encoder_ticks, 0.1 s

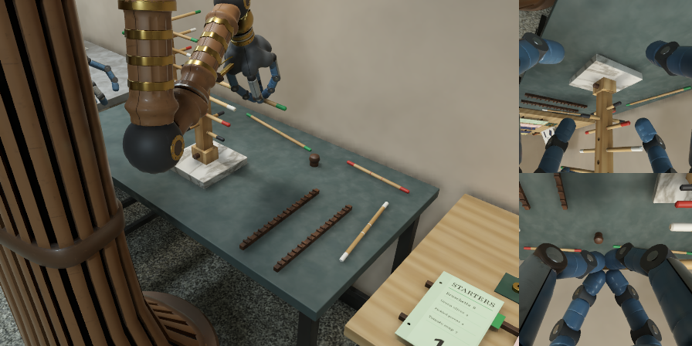R joints -21 -22 11 140 -3 -99 -25, 432 -223 1100, 34 -5 -94, 77 59 25, 8, tips 0 -14 176, 14 -2 177, -2 14 177, -14 2 177. L joints -49 -54 42 120 64 -58 -109, 332 324 981, 24 -49 -84, 37 84 -39, 120, tips 0 70 179, 70 0 179, 0 -70 179, -69 0 179. Torso joints 657. Camera -573 -857 1657, 70 44 -56, 53 -84 1
1812,1798,2170,3643,2019,916,1767,8,0,-14,176,14,-2,177,-2,14,177,-14,2,177,1487,1428,2528,3408,2781,1387,811,120,0,70,179,70,0,179,0,-70,179,-69,0,179,657

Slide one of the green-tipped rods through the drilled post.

1809,1800,2162,3641,2014,916,1774,0,0,-9,174,4,0,171,0,5,171,-4,0,171,1487,1428,2528,3408,2781,1387,811,120,0,70,179,69,0,179,0,-70,179,-70,0,179,657
